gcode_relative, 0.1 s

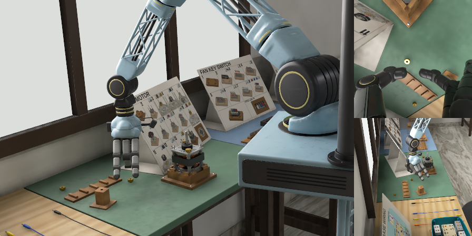R 698 -163 877, 0 0 -100, -42 91 0, 27, tips 0 -26 157, 30 125 157, 0 24 160, -30 122 159. Base. Camera -184 1257 1524, 42 -86 -29, -90 -42 -6

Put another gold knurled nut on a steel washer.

G91 G1 X2.0 Y-3.5 Z-10.3 A0.1 B0.0 C0.2 S26.5
